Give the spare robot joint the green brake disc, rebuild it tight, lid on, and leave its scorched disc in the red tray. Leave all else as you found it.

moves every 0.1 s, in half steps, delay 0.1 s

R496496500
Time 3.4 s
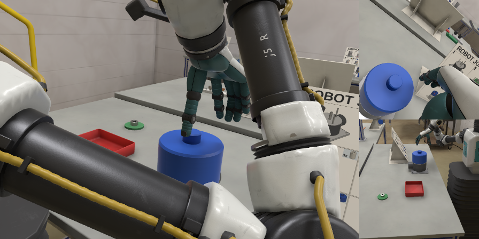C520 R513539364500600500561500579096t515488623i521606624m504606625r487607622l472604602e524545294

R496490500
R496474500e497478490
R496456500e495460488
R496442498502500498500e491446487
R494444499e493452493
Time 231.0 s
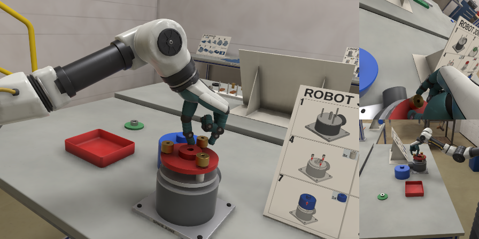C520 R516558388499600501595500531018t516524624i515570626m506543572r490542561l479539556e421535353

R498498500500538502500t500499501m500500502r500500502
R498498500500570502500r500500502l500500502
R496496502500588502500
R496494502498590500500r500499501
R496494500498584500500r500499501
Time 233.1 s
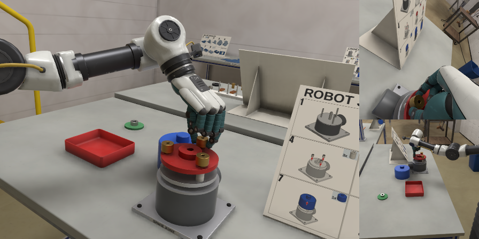C520 R516559388499600502581502442008t515531624i515564625m506544570r490540563l479540557e419524375

R496494498500440498500t500504499i501496499m500500497r500500497l500500498
R496496496502420498500t500503499i501497499r500501498l500501498
R496496498502412498500t500506498i501493498
R496494498502410498500t500510497i501489497m500501498r500501499l500501499
R498494500500410498500r500501498l500501498
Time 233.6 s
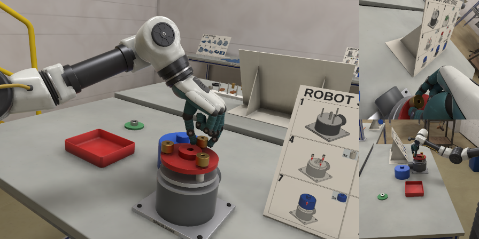C520 R516559388499600501599501488009t516530624i515565625m506544567r490541559l479541554e419535362

R498494500502436500500m500501498
R498492500502470500500m500500498r500501498
R496494500t499510497m500500498l500500499
Rr500501499
hold
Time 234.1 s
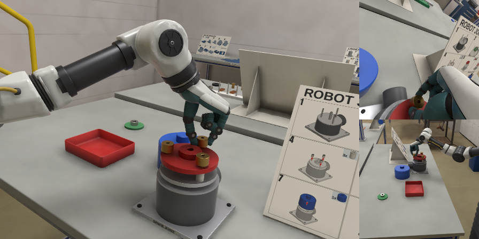C520 R516559388499600501595501531009t516531624i515564625m507545563r490542557l478542552e421535354

hold
Rt500509498i501491498
Rt500504499i501496499
Rt500499500i500501500
Rt500497500i500503500
Rt500496500i500504500
hold
Rt500497500m500499503r500499502l500499501
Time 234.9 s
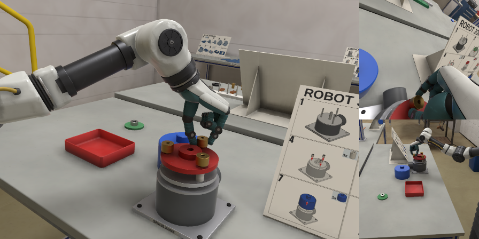C520 R516559389499600501595500531013t515528624i515567625m507545563r490542556l478542551e421535353

Rt500498500i500501500m500499506r500499504l500499504
Rt500498500i500501500l500499503
R498496498i500501500m500500506r500499506l501499505
R498494498m500500505l500500503
R498494498500526500500m500500505r500499505l500500503
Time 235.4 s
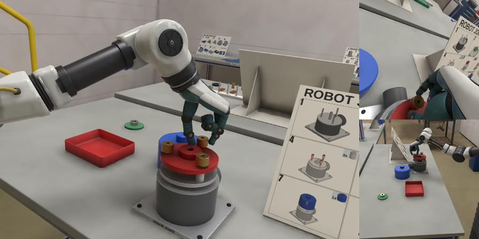C520 R516559388499600501595501531017t515524624i515570625m507543569r490541561l478540555e421535353

R496496498500562500500m500500502r500500502l500500502
R496498500500586502500m500500502r500500502l501499502
R494496503498592502500
R496496500498584500500
R496496500498574500500
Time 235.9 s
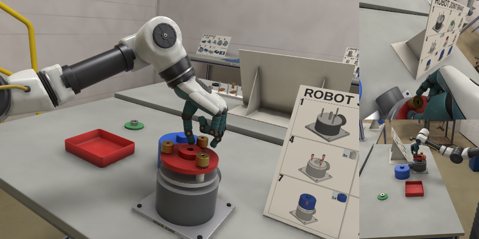C520 R517559388498600502598502482018t515524624i515570625m507543574r490540566l479539559e419533364

R496496498498564500500
R496494500498540500500
hold
hold
R494496499i500499500
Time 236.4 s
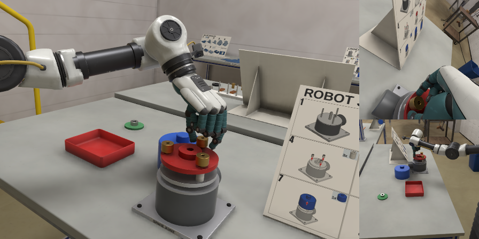C520 R517559388499600502581502442018t515524624i515570625m507543574r490540566l479539559e420523376

Rt500504500i500495500
hold
Rt500504500i500495500
Rt499500500i500499500
Rt500504499i500495499m500500499r500500499
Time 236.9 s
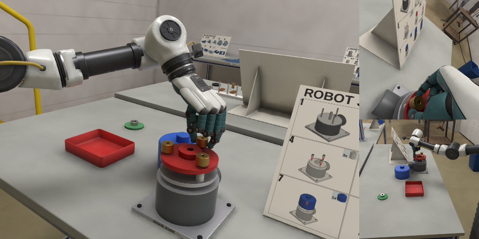C520 R517559388499600502581502442012t515527624i515565625m507543574r490540566l479539559e420523376

Rt500509498i501490497m500500497r500500497l500500497
Rt501511498i502489497
Rt501510498m500500497r500500497
Ri501490497m500500497r500500497l501501498
Rt501510497i501490497m500500497l501501498
Rm500500497r499500497l501501498
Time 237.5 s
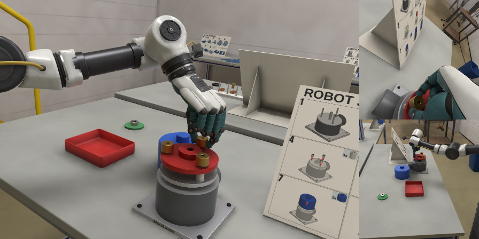C520 R517559388499600502581502442009t515529624i515563625m507543569r491540562l479540555e420523376

Rm500500497r499500497l500500498
R496496496500484500500
R496496496500456498500m500500497r500501497l500500498
R496496496502434498500
R496496496502420498500
R496496498502412500500m500501498r500501499l500501499
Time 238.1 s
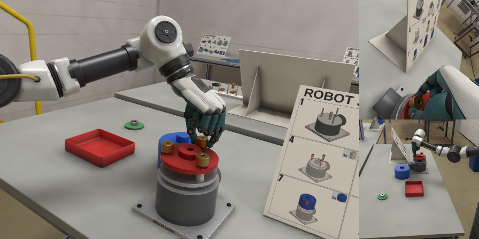C520 R517559388499600501593501464009t516530624i515563625m507543565r490541558l479540552e419531369

R496496498500408498500
R498496500500416498500
R498496500502446498500t498509498m500501499r500501499
R496496498502478500500
R496496498
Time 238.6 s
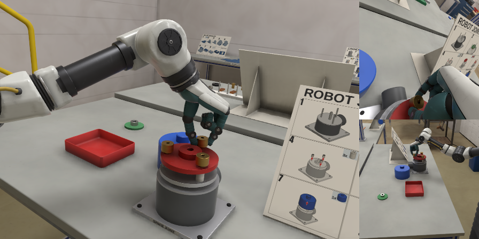C520 R516559388499600501595500530009t517530624i515563625m507545563r490542557l478541551e421535354

hold
Rr499501499
Rt500504499i501495499
Rt500499500i500501500r500499500
Rt500498500i500502500r501499500
Rt500496500i500504500
hold
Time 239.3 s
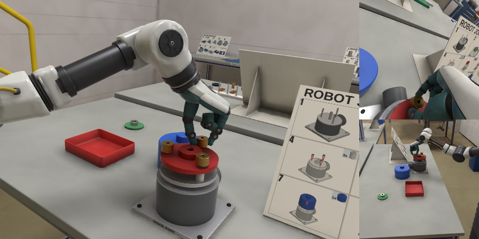C520 R516559388499600501595500531012t516528624i515565625m507545562r490542556l478541551e421535353

Rm500500501r500500501
Rt500498500i500502500m500499505r500499504l501498503
Rt499498500m500499506r499499503l500498505
Rm499500506r499499506l500498504
Ri500501500m499500506
R496496500500522500500r500500504l500500502
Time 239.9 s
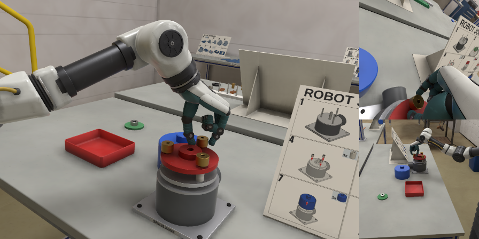C520 R516559388499600501595500531018t516524624i515569625m507544568r490541560l478539555e421535353

R496496500500556500500m500499504r500500502
R496496502500582502500r500500503l501500503
R496494502500590502500l501500503
R496494500498586500500m500500501
R496496498498580500500l500500501
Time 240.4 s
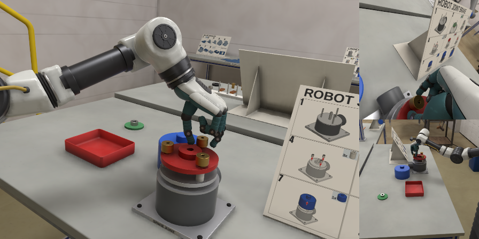C520 R516559388498600502599502485018t515524624i515570625m506543574r490540566l479539559e419534363

R496496498498570500500
R496494498498544500500
R494494499498518500500
hold
hold
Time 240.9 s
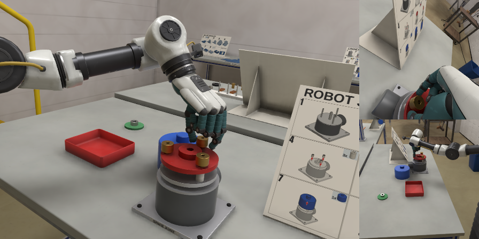C520 R517559388499600502581502442018t515524624i515570625m506543574r490540566l479539560e420523376

hold
Rt500504500i500496500
hold
Ri500496500
Rt500503500i500497500
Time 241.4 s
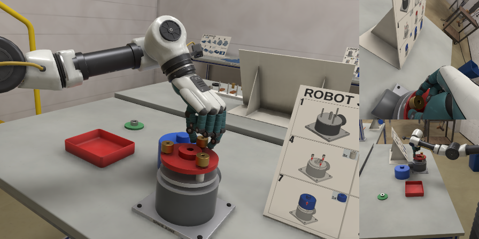C520 R517559388499600502581502442013t516527624i515567625m506543574r490540566l479539560e420523376

Rr500500499
Rt500506499i501493499m500500498r500500498l500500498
Rt500510497i501490497m500500497r500500497l501500497
Rm500500497r500500497
Rt501511497i501489497m500500497r500500497l501501497
Rm500500497r500500497
Rm500500497r500500497l500500498
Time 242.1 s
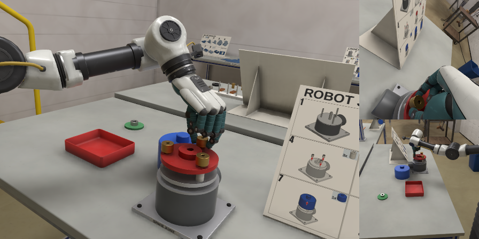C520 R517559388499600502581502442009t515529624i515563625m506543571r490540563l479539556e420523376

Rm500500497r500500497l500500498
R496496498500484500500
R496494498500458498500m500500497r500501497l500501498
R496494498500434498500
R496494498502418498500m500500497l500501498
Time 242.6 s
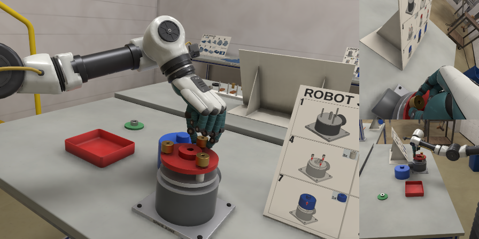C520 R517559388499600501588502452009t516530624i515563625m506544567r490541559l479540553e419528373

R496494498502412500500
R494494499502410500500t499510498m500501498r500501499l500501499
R494494499502416498500
R496494498502446498500
Rt498508498i502489497r499501499
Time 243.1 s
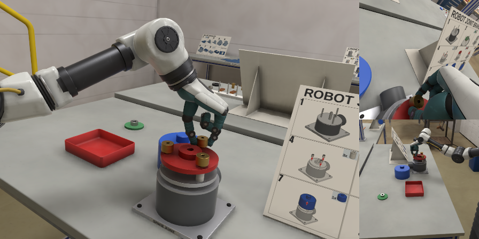C520 R516559388499600501598501522009t517531624i515564625m506544563r490542557l479541551e420535355

R496496500502496500500t498506498i502491497
Rt498505499i502492498
Rt498504499i501493498
R496494498t499506499i501492498m500500501r500500501
Rt499503499i500496499
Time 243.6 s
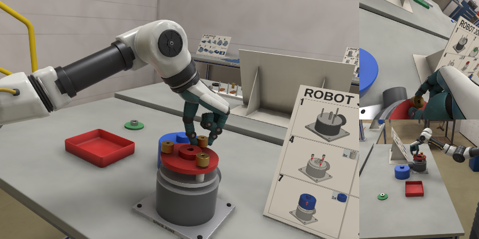C520 R516559388499600502595500531010t516530624i516564625m506545563r489543556l478542551e421535353

Rt501500500i501500500m500500499r500500499
Rt500498500i500502500m500500499r500500499
Rt500496500i500504500
Rt500496500i500504500
hold
Rt500498500m500499505r500500503l500500503
Rm500498507r500499504l500499503
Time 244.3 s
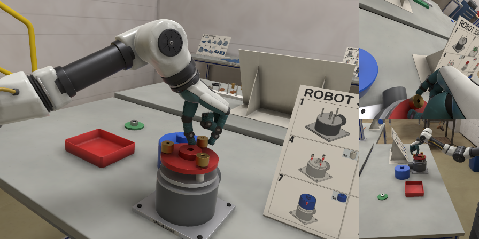C520 R516559388499600502595500531017t516525624i516570626m506545563r490542556l478542551e421535353

Rt499499500i499500500m500498508r500500505l501498506
Rm500500506r500500504l500499503
R496496500498522500500m500500502r500500503l500500503
R496496500498556502500t500499500m500501503r500499504l500499503
R496496502500582502500r500498504
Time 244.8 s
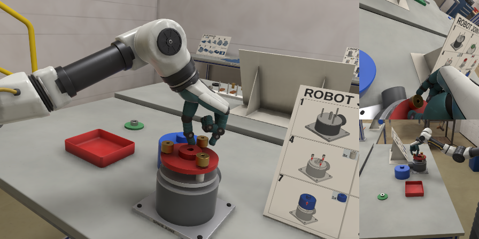C520 R516559388499600501597501523017t515524624i515570626m507543572r490542563l478540557e421535354

R496496500500590500500
R496496500498586500500
R496496498498580500500
R498494498498570500500
R496494498498544500500
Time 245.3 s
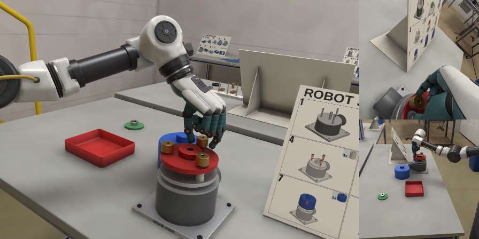C520 R516559388499600502588502453018t515524624i515570626m507543574r490540566l479539559e419530370

hold
hold
hold
Rt500505500i500494500
hold
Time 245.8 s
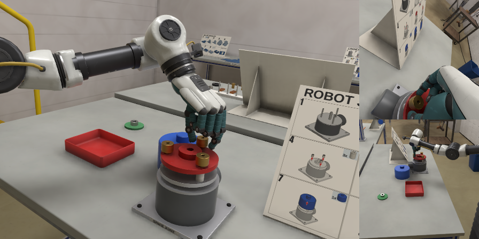C520 R517559388499600502581502442018t515524624i515570626m507543574r490540566l479539559e420524376

hold
Rt500501500i500497499
Rt500505499i501493498m500500499r500501498l500500499
Rt501509498i502489497m500500497r500500497l501500497
Rt501510497i502488497
Rt501511497i502488497m500500497r500500497l501501497
R496496498500486500500m500500497r500500497l501501497
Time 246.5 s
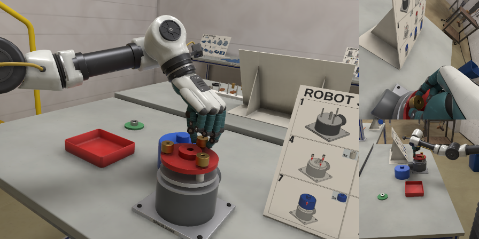C520 R517559388499600502581502442010t515529624i515563625m507543571r490540563l479539557e419524376

R496494500500458498500m500500497
R496494498502432498500t501508498i501490497m500500497r500500497l500500498
R496494498502418498500t500504499i500494498m500500497l500500498
R496494498502412500500t500503500i501495499m500500497r500501498l500501499
R496494498500410500500t499505499i501494498m500501498
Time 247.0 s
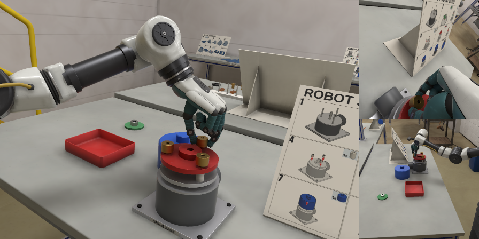C520 R516559388499600501599501485010t516529624i515564625m507544567r490540559l479540553e419533365

R496494498502416498500t499506499i501492498r500501499l500501500
R496494500502448498500t499506498m500501499r500501499l500501499
Rt499507498i501490498m500501498r500501498
Rt500508498i502489497
Rt499505499i501493498r500501498l500500499
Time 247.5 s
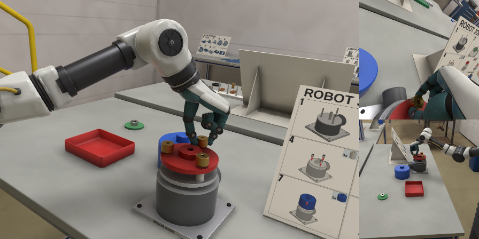C520 R516559388499600501595500531010t516530624i515564626m507545564r490542557l479541552e421535353

Rt500502500i501496499m500499501r500501500l500500501
Rt500501500i500498500m500500501
Rt500501500i500500501m500501500r500499501l500500501
Rt500498500i500502500m500501499r500499500
R496496498500498500500t500496499i500504499l500500499
Rt500494500i500506499m500500502r500500502l500500501
Rt500497500m500497505r500498503l501498504
Ri500502500m499500506r500499506l500499503
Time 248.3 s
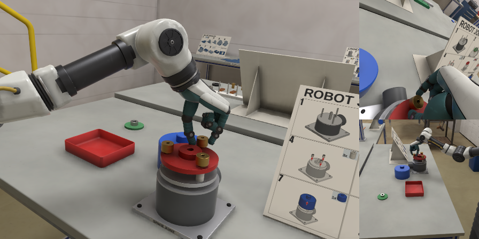C520 R516558388499600501595500532018t515524624i515569625m507545564r490541558l478541553e421534353

Rm499500506l501498505
Rm500500506r500500504l500499504
Rt500499500m500499504
R496496500500522500500m500499503r500500502
R496496498500556500500
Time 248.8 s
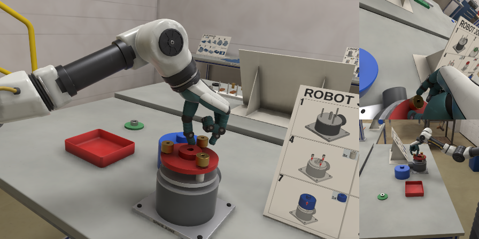C520 R516558388499600501595501531018t515524624i515571625m506544573r490540565l478539559e421534353

R494498501500582502500
R496496502498592502500
R496496502498586500500
R496494502498578500500
R496496498498568500500
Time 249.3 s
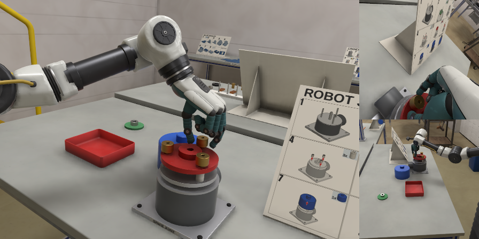C520 R516559388499600502593502464019t515523624i515570625m506543574r490540566l479539559e419532367

R496494498498544500500
hold
hold
hold
Rt500504500i500495500
hold
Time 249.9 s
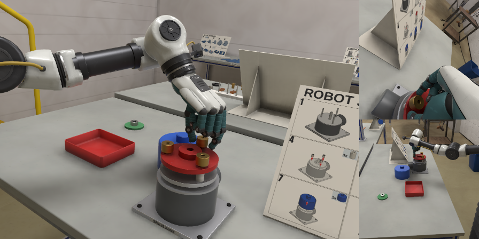C520 R517559388499600502581502442019t515523624i515570625m506543574r490540566l479539559e420523376

Rt500504500i500495500
Rt500504500i500497500
Rt500503499i501496499
Rt500507499i501492498m500500497r500500498l500501498
Rt501510498i502489497r500500497l501500497
Rm500500497l501501497
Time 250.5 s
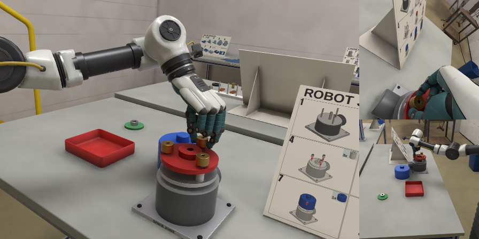C520 R517559388499600502581502442010t515529624i516564625m506543574r490540565l478539559e419523376

Rt501510497i501489497m500500497r500500497l501501498
Rm500500497r500500497l500500498
R496496498500496500500t501510497m500500497l500500498
R494494499500474498500m500500497r500500497l500500498
R494494499502448498500
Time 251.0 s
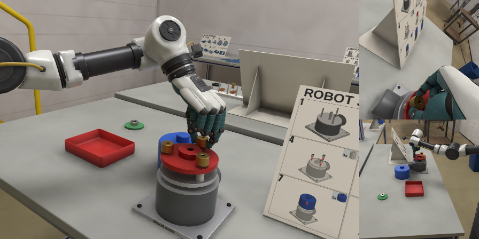C520 R517559388499600501583502444009t515530624i515563625m506543568r491540560l479540554e419524376

R494494499502426498500m500500497r499501497l500501498
R496494498500416500500
R496496498500410500500
R496496500502408500500t499509498i502488497m500501498r500501499l500501499
R496494500502428498500
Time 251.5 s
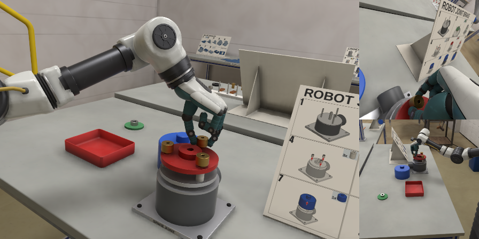C520 R516559388499600501600501507008t517530624i515564625m506543565r490541557l479541552e420535360

R496494498502462498500
Rt499508498i502489497m500501499r500501499
R496496500t498506499i501492498
Rt498504499i501493498m500500501r500501500
Rt499502499i501496499
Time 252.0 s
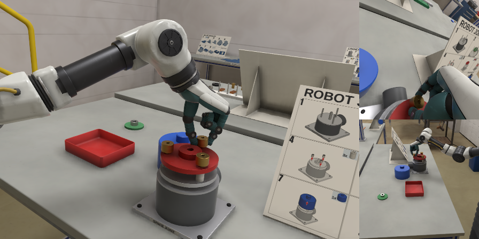C520 R516559388499600501595500531010t516530624i515564626m506545563r490542556l478542551e421535353

Rt500501500i500498500m500500501
Rt501499500i500501500m500500499r500499500
Rt501497500i500503500
Rt500495500i500505500
Rt500495500i500505500m500499505r500499502l501498502
Rt499497500m500498507r500499506l500499503
Ri500501500m500498508l501498506
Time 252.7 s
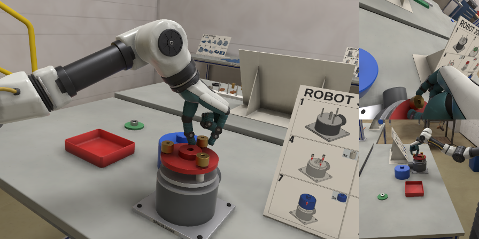C520 R516559388499600501595500531017t516525624i515569626m506544564r490541557l478541552e421535353

Rm500500503
Rm500500502r500500502l500500503
R498494500500506500500m500500502r500500502l500500502
R498496500500534500500m500500502l500500502
R496496500500566502500m500500502r500500502
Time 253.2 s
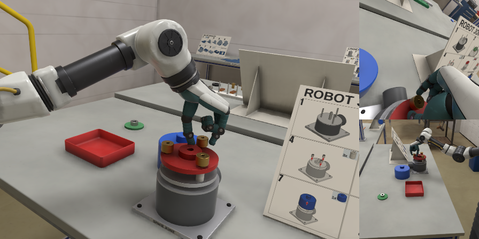C520 R516559388499600501595500530018t515524624i515571626m506543571r490541563l479540558e421535354

R496496500500586502500m500501502r500500502
R496492500498590500500
R496494500498584500500
R494494501498576500500
R494494501498560500500
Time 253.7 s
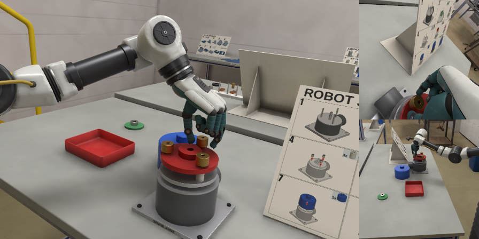C520 R517559388499600502594502466018t515524624i515571626m507543574r490541566l479540559e419531369

R494494501498534500500
hold
R496496496
hold
Rt500504500i500493499
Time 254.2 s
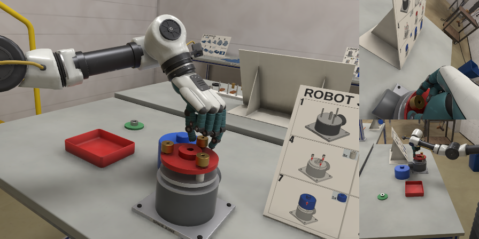C520 R516558388499600502581502442018t515524624i515571626m507543574r490541566l479540559e420523376

hold
Rt500504500
Rt499500500i500499500
Rt500503499i501495499m500500499r500500499l500500499
Rt500506498i501493498m500500497r500500497l500500497
Rt500503499i500496499
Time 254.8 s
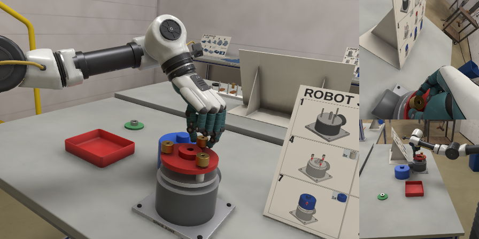C520 R517558388499600502581502442011t515528624i515565625m507543573r490541565l479540559e420523376

Rt500503500i500496499m500500497r500500497
Rm500500497r500500497l500500498
Ri501495499m500500497l500501498
R494496499500498500500t501504499i501494499m500500497r500501498l500501498
R496496500500474498500t501505499m500501498r499501498l500501498
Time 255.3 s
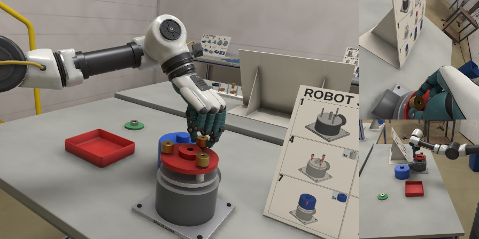C520 R517558388499600502581502442010t515529624i515564625m507543568r490541561l479540555e420523376

R496496500502446498500m500501498
R496496498502426498500t500505499i501493498r500501498
R496496496502416500500i501492498
R496496498500412498500t499505499m500500499l500500499
R496496498500408498500t499506498i501491498m500500498r500501499
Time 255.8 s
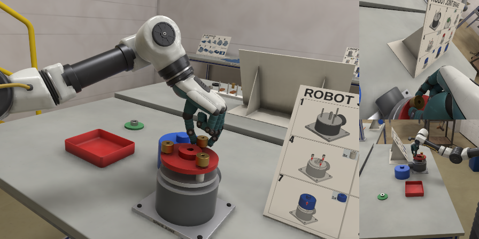C520 R516559388499600501600501491010t516530624i515564625m507545566r490542558l478541553e419534364

R496496500502428498500t499508498i501490498r499501498l500501498
R498494498502460500500t499509498i502489497m500500498
Ri502488497
R496496500i502490497
Rt499507498i501493498
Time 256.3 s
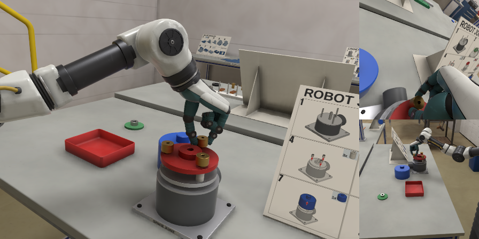C520 R516558389499600501595501532009t516529624i515563625m507545563r489543556l478542551e421534354

R496496498t500504499i501495499
Rt500501500i500498500
Rt501499500i500501500
Rt500497500i500503500
Rt500495500i500505500
Rt500495500i500506500m500499505r500500502l501498502
Rt500497500i500504500m500500506r501497504l500499503
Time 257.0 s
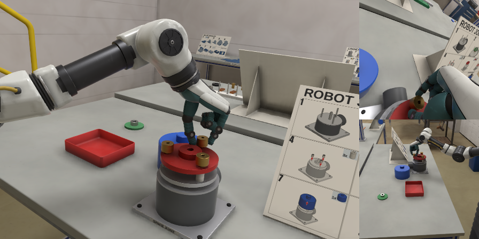C520 R516559389499600501595501531016t515525624i515568626m507544563r489543556l478542551e421534354

Rm500500506r500499505l501498506
Rm499500506r500499503
Rm499499505r500500502l500500503
R496496500500506500500i500499500r500500502l500500502
R496496500500534500500m500500502r500500502l500500502
